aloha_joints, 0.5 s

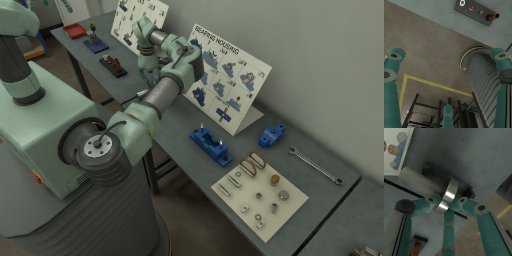R joints 95 -5 -95 74 -116 104 58, 491 114 95, 0 0 -100, -98 20 0, 10, tips 0 -21 147, 7 6 143, -7 6 143. L joints 156 70 -133 81 -134 149 -104, 381 555 323, 0 0 -100, 65 -76 0, 142, tips 0 82 147, 71 -41 147, -71 -41 147. Torso joints 352. Base. Camera -93 -565 792, 52 41 -75, 62 -78 0
[2.721, 1.213, -2.322, 1.410, -2.346, 2.596, -1.813, 1.00, 0.000, 0.082, 0.147, 0.071, -0.041, 0.147, -0.071, -0.041, 0.147, 1.661, -0.084, -1.657, 1.297, -2.027, 1.811, 1.006, 0.07, 0.000, -0.021, 0.147, 0.007, 0.006, 0.143, -0.007, 0.006, 0.143, 0.352, 0.000, 0.000, 0.000]

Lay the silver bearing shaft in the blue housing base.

[2.723, 1.215, -2.321, 1.415, -2.347, 2.597, -1.810, 1.00, 0.000, 0.082, 0.147, 0.071, -0.041, 0.147, -0.071, -0.041, 0.147, 1.848, 0.071, -1.598, 1.447, -1.928, 1.937, 0.947, 0.00, 0.000, 0.005, 0.132, 0.003, -0.012, 0.135, -0.004, -0.011, 0.136, 0.352, 0.000, 0.000, 0.000]
